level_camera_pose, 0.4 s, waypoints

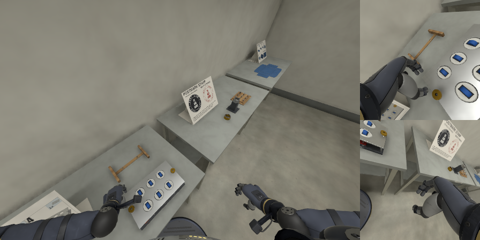R 291 660 128, 0 100 -1, -27 1 96, 34, tips 15 23 124, 23 71 125, 7 71 125, -10 40 66, -21 39 59. L -269 681 136, 1 100 1, 48 0 -88, 44, tips 15 -17 124, 24 -76 125, 6 -76 125, -10 -41 66, -21 -39 59. Base. Camera 799, 0 71 70, 100 0 0
R573665282500600499473501596034t500500500i500500500m500500500r500500500l500500500 L433670284501600501548500412044t500500500i500500500m500500500r500500500l500500500 B500500500

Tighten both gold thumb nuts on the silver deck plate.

R547668295500600500453500588038t500498500i500501500m500501500 L439676277500600500579500439044i500499500m500499500r500500499
